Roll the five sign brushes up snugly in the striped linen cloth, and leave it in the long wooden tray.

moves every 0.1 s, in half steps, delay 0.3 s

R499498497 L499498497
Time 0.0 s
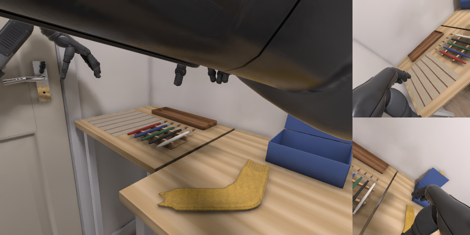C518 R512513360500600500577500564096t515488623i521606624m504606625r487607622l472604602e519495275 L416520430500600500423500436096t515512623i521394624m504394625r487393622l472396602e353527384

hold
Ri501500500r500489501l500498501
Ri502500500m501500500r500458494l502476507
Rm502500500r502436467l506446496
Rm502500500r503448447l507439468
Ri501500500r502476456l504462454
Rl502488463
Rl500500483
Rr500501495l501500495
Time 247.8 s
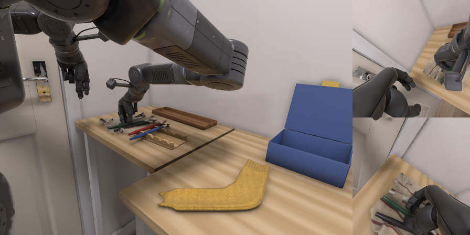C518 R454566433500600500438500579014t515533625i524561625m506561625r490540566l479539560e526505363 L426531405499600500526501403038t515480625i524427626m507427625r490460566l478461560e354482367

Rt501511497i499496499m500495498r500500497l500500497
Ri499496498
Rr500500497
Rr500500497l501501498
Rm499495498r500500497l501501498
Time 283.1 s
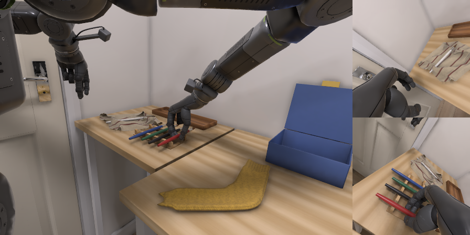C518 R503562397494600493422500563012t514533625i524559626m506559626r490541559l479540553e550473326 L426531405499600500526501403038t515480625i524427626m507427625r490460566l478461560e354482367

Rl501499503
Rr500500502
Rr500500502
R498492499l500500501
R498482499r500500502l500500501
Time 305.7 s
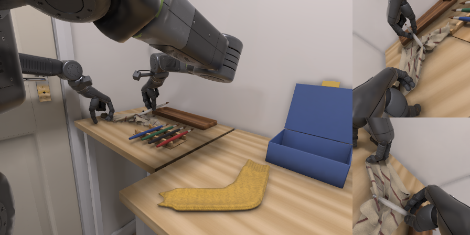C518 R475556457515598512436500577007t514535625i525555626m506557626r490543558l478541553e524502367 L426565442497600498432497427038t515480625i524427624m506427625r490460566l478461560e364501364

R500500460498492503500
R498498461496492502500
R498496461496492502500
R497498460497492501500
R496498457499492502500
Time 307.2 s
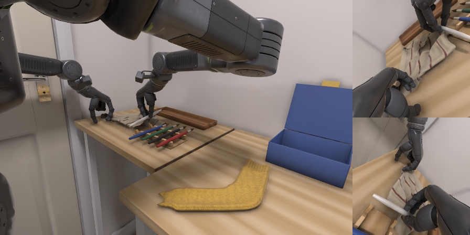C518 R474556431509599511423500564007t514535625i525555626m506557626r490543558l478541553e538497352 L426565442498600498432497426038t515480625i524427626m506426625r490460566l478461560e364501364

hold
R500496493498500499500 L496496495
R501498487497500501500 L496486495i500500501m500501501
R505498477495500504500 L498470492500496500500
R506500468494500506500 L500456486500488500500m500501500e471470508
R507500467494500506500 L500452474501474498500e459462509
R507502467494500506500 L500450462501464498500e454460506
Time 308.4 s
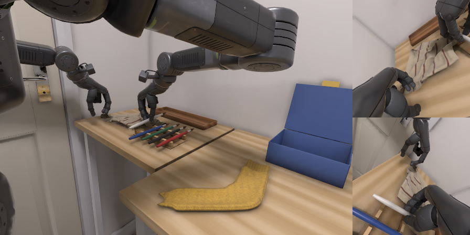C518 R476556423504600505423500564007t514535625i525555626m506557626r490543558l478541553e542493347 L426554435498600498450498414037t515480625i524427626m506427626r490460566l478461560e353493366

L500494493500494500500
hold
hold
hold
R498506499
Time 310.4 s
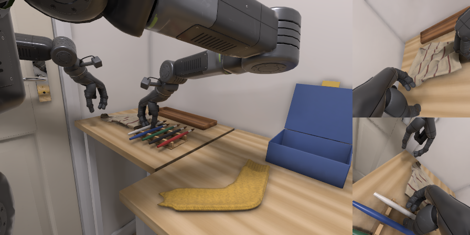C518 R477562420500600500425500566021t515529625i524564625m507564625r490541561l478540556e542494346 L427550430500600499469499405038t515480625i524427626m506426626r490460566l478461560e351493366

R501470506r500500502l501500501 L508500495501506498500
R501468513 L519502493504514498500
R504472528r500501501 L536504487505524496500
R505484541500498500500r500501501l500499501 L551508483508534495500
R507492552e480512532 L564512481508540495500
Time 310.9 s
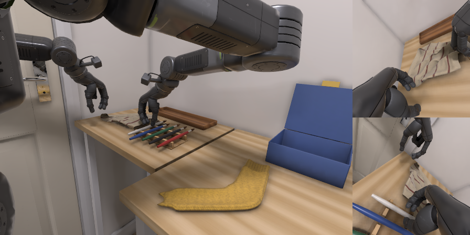C518 R477558421500600501425500566019t515530624i524564625m507564625r490539565l478540558e542493345 L428550430500600500467500406038t515480625i524427626m506426626r490460566l478461560e351493366

R508498555500496500500 L567514481510542495500
R508500555 L567514481509538494500
R507502552 L564516481506530494500
R505504548 L559518485504518498500
R504506543 L552520488
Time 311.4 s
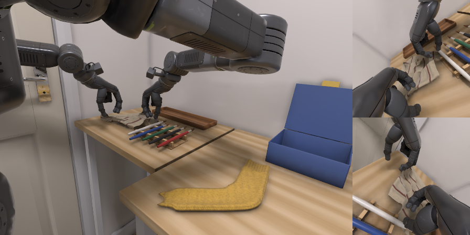C518 R479556432500600500423500564019t515530624i524564625m507564625r490540566l478539559e539495351 L442553426504600505441507420038t515480625i524427626m506426626r490460566l478461560e356496366

R501504532 L539518491
R499502521 L526510493501500498500e530518493
L512502496e516516493
R497498501 L503500495
hold
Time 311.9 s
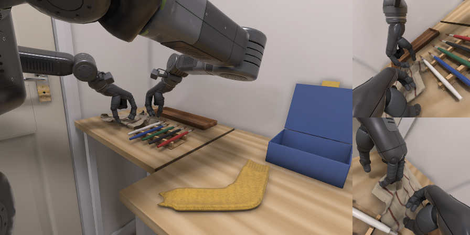C518 R481558443500600500423500564019t515530624i524564625m507564625r490540566l478539559e532499359 L455558424506600507432509427038t515480625i524427626m506426626r490460566l478461560e366500365

hold
hold
R498506499 L500508500494500506500
R496516500 L502518501489500510500
R493526500 L504528500487500513500
R494530498 L506530499487500513500
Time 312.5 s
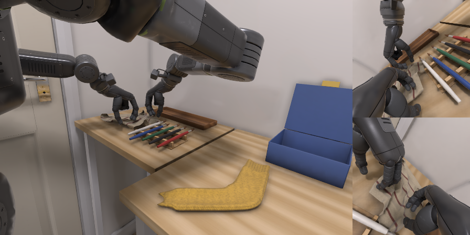C518 R480558443500600500423500564019t515530624i524564625m507564625r490540566l478539559e531500359 L456558424507600507432510427038t515480625i524427626m506426626r490460566l478461560e368502364

R494528498 L504528498489500510500
R497520498 L501518498
R497512498 L498510496
R498508499 L494512494i500499500
R498506503 L491512492
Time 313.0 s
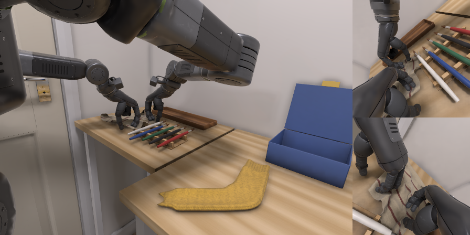C518 R480564444500600500423500564019t515530624i524564625m507564625r490540566l478539559e530503360 L457565424498600497432496427038t515480625i524427626m506426626r490460566l478461560e378502362

R495506511 L485512486
R492506521 L476510478
R488506530 L468510473
R486504534t499502500i499501501 L464510470
R486504534 L463510469i499501500
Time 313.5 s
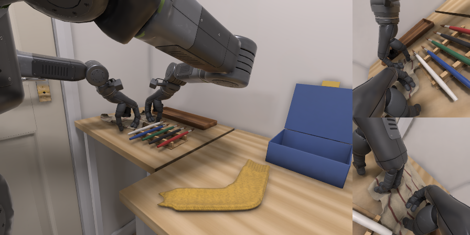C518 R479566445500600501424500564020t516529625i524563625m507564625r490540566l478539559e528504361 L456565423498600498432497427038t515480625i524426625m506427625r490460566l478461560e377503362

R486504534 L463510469e456500503
R488504535i500502500 L464510468e457500501
R489504536t499502499i500503500 L464510468i500502500e460512496
R490504534i501502500 L464510468m500505500e461528490
R493504526t495501499 L468512473m500510500
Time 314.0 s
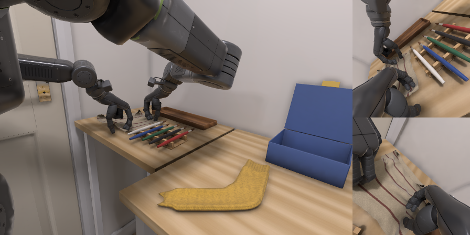C518 R477566452500600500423500564019t515529625i523562625m507564625r490540566l478539559e522505367 L450565417499600498432498427040t515480625i523426626m506424625r490460566l478461560e365504363

R494504520t494500500 L474512477m500512499
L482512484i500499500m500515498
R500504504t495500500m499501500 Lm500515498
Rt495500500 Lm500517497
Rt494500500m500501500 Lm499518497
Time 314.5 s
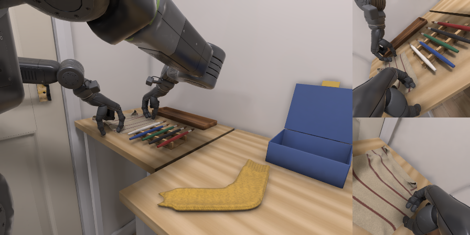C518 R474566459500600500423500564017t516531624i524563625m507563625r490540566l478539559e514506372 L444565411499600499432498427042t515480625i523427626m507418627r490460566l478461560e356507362

Lm499519496
Lm499515497
Rt493500500
Rt495499500i499500500 Li501502500m500495501
R503504499 Li501503500m500489502
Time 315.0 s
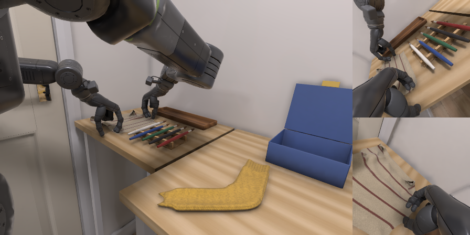C518 R474566460500600500423500564019t517530624i524564625m506564625r490540566l478539559e514506373 L443565411499600498432498427038t515480625i523426625m506427625r490460566l478461560e356507362

R503500499 L495504497i500504500
R503494499t495498500 L496498495i500504500
R504484498501506498500i501499500 L498490496i500505500m500498501
R500474493500516500500t502499500 L498480499
R501470484500536500500t504500500e539478480 L502476501499500497500
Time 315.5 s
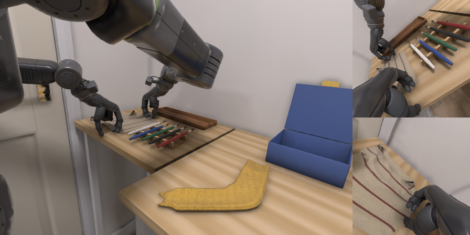C518 R474566460500600500423500564019t514531624i523564625m506564625r490540566l478539559e514506373 L443565411499600498432497427038t515479625i524424625m506429625r490460566l478461560e355507362

R504474479500552500500t504501500 L506478502498500496500i500499500
R505480473500566500500e542492467 L507486504497500493500i500498500
R504486472500574500500t501500500 L510488506497500493500
R505488473500578500500t501500500 L509492508497500493500
R504486474502580501500t501499500i500501500m500501500 L509490508497500493500
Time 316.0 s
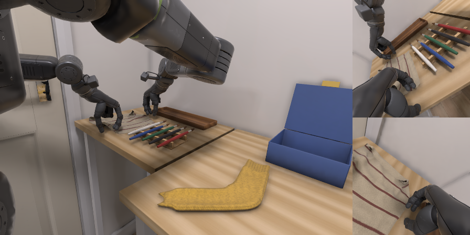C518 R475561458501600500438500579020t514529624i524563625m506564625r490540566l478539559e520502369 L444562411499600496432496427036t515479625i524429625m506427626r490460566l478461560e355506363

R504486472501578498500 L509492508499498494500
R502488471502578497500t500498500i500503500m500502500 L514492509499498494500t500499500m500501500
R499492468499576494500t500497500i500503500m500503500 L519494512
R495498466497574493500t500498500m500502500 L523494517i500501500
R494498465496570491500t500496500i500504500m500504500 L524496518t500499500m500501500
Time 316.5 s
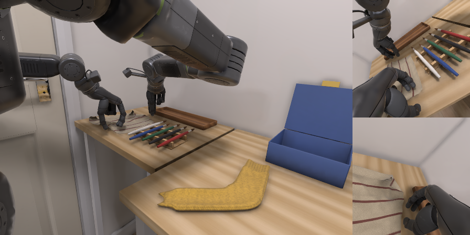C518 R477559452501600500497500600021t515529624i524564625m506565625r490540566l478539559e525503365 L446560413504600493432498427037t515479625i524427625m506427626r490460566l478461560e357506363

R492500464496566491500t500498500i500502500m500502500 L523496517
R495498471495554492500t500496500i500504500m500504500 L517496511
R495500478497538493500 L512496507
R496498488498520496500e483500513
hold
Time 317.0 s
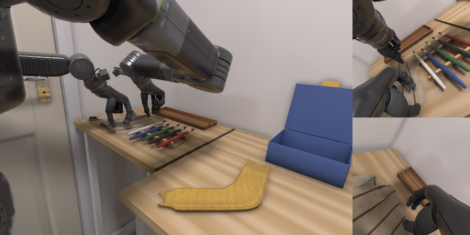C518 R476558444506600498554499584029t515525624i524569625m506569625r490540566l478539559e517508369 L452559417505600493432498426035t515478625i524428625m506428626r490460566l478461560e365505363

hold
hold
R493494503 L489494503
R488490511 L475490510
R476484523 L453484522
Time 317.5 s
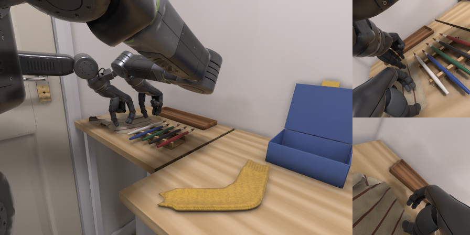C518 R476558442508600495568498573034t515523624i524571625m506572625r490540566l478539559e513509372 L454559419505600493432498426035t515478625i524428625m506428625r490460566l478461560e367504363

R467480534t500501500 L436480531t500499500i500501500m500501500
R456480543504500505500i500499500m500499500 L422480541505500503500
R451484552509500508500t500502500i500497500m500498500 L417484549509502508500t500497500i500503500m500503500
R444494555513500513500t501504500i499498500m500499500 L414492557512502515500t500496499m500502499l501500499e474478507
R441500560517500518500t501506499i499497499m500498499r500500497l501501498 L416500563514500518500t500498500m500502500l501500500e484478507
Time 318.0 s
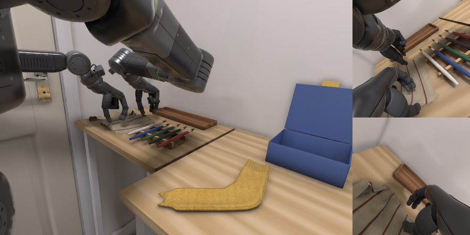C518 R471555447507600495568499574034t515523624i524571625m506572625r490540566l478539559e509509375 L444557423505600493432499426034t515478625i524429625m506429625r490460566l478461560e362504363

R440504557518500521500t500499500i500499500m500499500r499500500l501500500 L418504562516500520500t500498500i500501500m500501500e490482505
R444504555519500519500t500503500i500497500m500498500r500500499 L423506558516500520500t500496499i499502499m500502499r500500498l500500498
R456502541515500514500t500500501i500500501m500499501r500500502 L441502545514500516500t500499500i500501500m501500500r500500501l499500500
R469500527510500511500t500501500r500500501 L460500529510500511500t500496499i500503499m500502499r500500499l500500499
R484498514t500506498i500497499m500497499r500500499l500500499 L480500513t500501501i500501501m500501501r500500501l500500501
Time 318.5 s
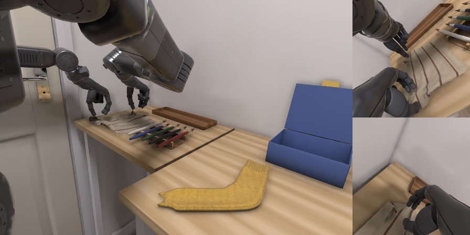C518 R457555462494600506568500573027t515527624i524568625m506569625r490540565l479539559e497510380 L424556439492600504432498427028t515474624i524431625m506432625r490460566l479461560e355499365

R495498504503500502500t499500500i500499500m500498500r500501500l500500501 Lt500498500i500501500m500501500
Rt500499500i500499500r500500501l500500501 Lt500495499i500502500m500502500r500499498l500500498
Rr500500501l500500501 Lt500501500i500501500m500501500r500500501l500500501
Li500499500r500500501
R499500497 L497500498
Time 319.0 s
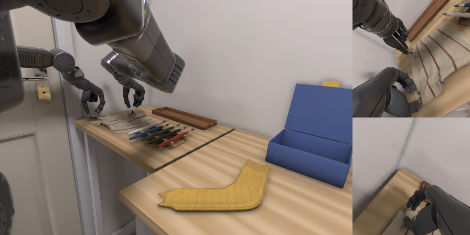C518 R452556467488599512568500573022t515530624i524566625m506567625r490540565l479539559e491510382 L417557445486599510432497427023t515472624i524434625m506433625r490460566l479461559e355498365

R498508499 L495508497i500499500
R500516500 L494516498
R501524503 L494524498
R501526503e493502500 L494526498
R500526500 L495526497
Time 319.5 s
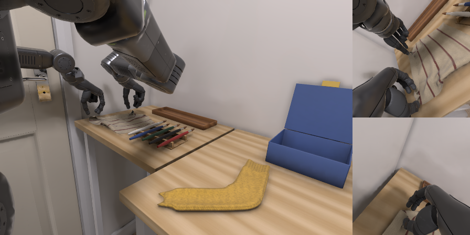C518 R452557468488599512568499573024t515528624i523566626m506567625r490540566l479539560e491511382 L416558445486599510432497427024t515473624i524433625m506434625r490460566l478461560e355499365

R499520497 L497520498
R499514497 L499514497
R499506497
L498502496
hold
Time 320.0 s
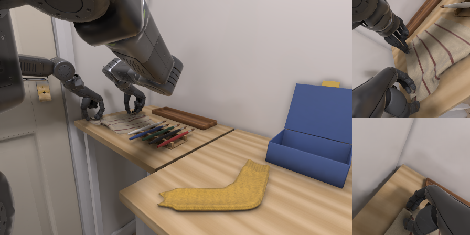C518 R452563468488599512568499573024t515528624i523566626m506567625r490540566l479539560e490512381 L416564445486599510432497427024t515473624i524433625m506434625r490460566l478461560e356502364

Rt500504500i500494500m500495500 Lt500495500i500504500m500505500
hold
Ri500494500m500495500 Li500505500m500505500
Rt500503501i500494500m500495500 Lt500496500i500505500m500505500
Ri500494500m500495500 Lt500496500i500505500m500505500
Rt500504500i500494500m500495500 Li500505500m500505500
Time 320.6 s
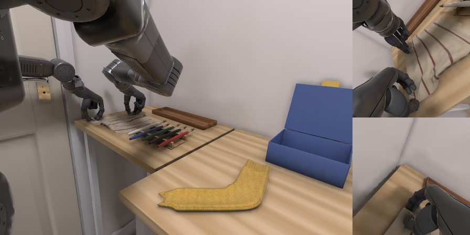C518 R452564468488599512568499573018t515530624i524562626m506563625r490540566l479539560e490513381 L416565445486599510432498427018t515470624i524436625m506438625r490460566l478461560e356503364

Rt500506500i500493500m500494500 Lt500496500i500505500m500505500
Rt500506500i500494500m500494500 Lt500496500i500505500m500505500
Rt499505500i500493499m500494500 Lt500496500i500506500m500505500
Rt499506499m500494499 Lt500496500i500506500m500505500
R498498499t500507500i500496499m500495500 Lt500496500i500506499m500505500
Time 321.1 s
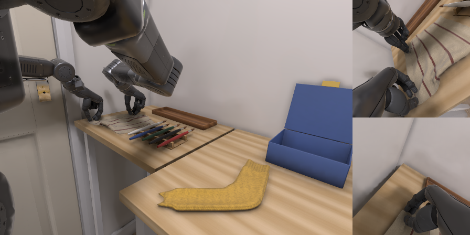C518 R452564468488599512568499573005t516535625i524554626m506556626r490540566l479539560e490513381 L416565445486599510432498427006t515464624i524442626m506445625r490460566l478461560e356503364

Lt499495500i500506498m500505499
Rt501509497i498496498m499496498r500500499l500500499 Lt499494500m500504499
Rt501516494i497493497m499492496r500500497l501500497 Lt499493499
Rt502522492i496491496m499490494 Li499499501
Rt502522493m499490495r500500497l501501497 Lt500491497i498502500m499506497r500500499l501500499
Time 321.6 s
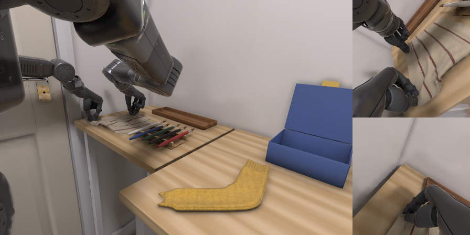C518 R452564468488599512568499573000t515538626i525549625m507550627r490540566l479539560e490513381 L416565445486599510432497427000t516460625i524451625m506450626r490460566l478461560e356503364

Rr500500497l501500497 Lt501486494i498505498m499509495r500500497l501500497
Rr500500497 Lt501482493i498507497m498511494
Rr500500497l500500498 Lr500500497l501500497
Rr500500497l500500498 Lm499510495r500500497l501500497
Rl500500498 Lt502485494
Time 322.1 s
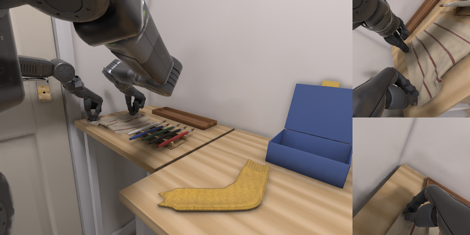C518 R452564468488599512568499573000t515540626i524549625m509550627r490540562l479540556e490513381 L415565445486599510432497427000t515458625i523451625m507450627r490460565l479461559e356503364

Rr500501497l500501498 Lr500500497l500500498
Lr500500497l500500498
R498494499l500501499 L499496497l500500498
R498478506r500501499l500501499 L498480499r500499497l500499498
R497458512 L497460501
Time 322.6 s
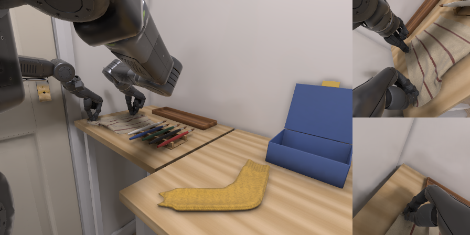C518 R452564468488599512568499573000t515540626i524549625m508550627r490540558l479540553e490513381 L415565445486599510432497427000t516456624i524451625m507453626r491460561l479461555e356503364

R498446518r499501499l500501499 L496446502l500499499
R497448517r499501499 L496446500r499499499l500499499
R497464512r499502499 L497464498
R498482503 Lr499499499l500499499
Rr500501500 Lr500498499
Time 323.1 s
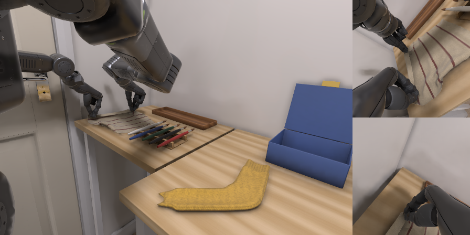C518 R452558471488599512568499573000t515540626i524549625m508550627r490542556l478541551e489510382 L415559445486599510432497427000t516456624i524450625m507453626r491459557l479460552e355500364

hold
hold
R500486500502500501500 L498486496502500501500
R498472503503500502500 L498470496502500504500
R496448507505500503500 L500448496506500506500e493466507
R494430510506500506500 L502430494506500506500
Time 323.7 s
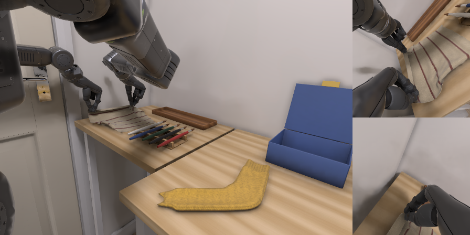C518 R452554473488599512568500573000t515540626i524549625m508549627r490543556l478542551e488508384 L415555446486599510432497427000t516456624i524450625m507452626r490457556l478458551e354498365

R493414515507500507500 L502416494507500507500
R493410515509500508500e504462512 L500412493507500507500
R494410513509500508500 L502410494506500509500
R494412510507500507500 L500414496506500509500
R493414507507500507500 L499416497506500509500
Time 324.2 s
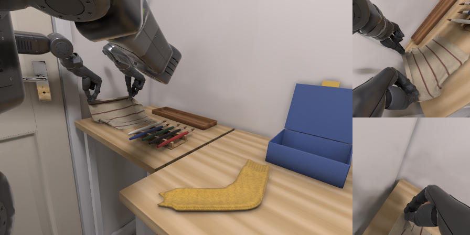C518 R451542475484597516568499573000t515539626i524549625m508549627r490543556l478542551e489504385 L416543445482597514432498427000t516456624i524450625m507452626r490457556l478458551e352491366

R491414506507500507500 L496418500507500507500
R492414505507500507500 L496418500507500507500e506452502
R492416505507500507500 L498418499506500506500e511438502
R492418505506500506500e495460508 L498420499505500508500e514432497
R493428503506500506500e493466507 L497428501506500506500e514446497
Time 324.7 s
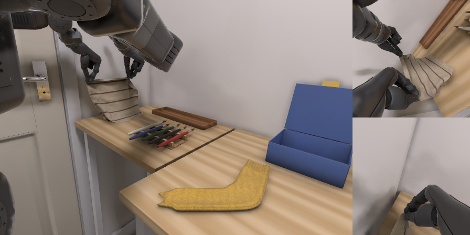C518 R449522478478595522568499573000t515539626i524549625m508549627r490543556l478542551e489496387 L416522445475595520432498427000t516456624i524450625m507452626r490457556l478458551e351480367

R493438503 L498440499504500505500e511460497
R496462500503500502500 L497462498502500504500
R496478500 L497480498
R498488499502500501500
hold
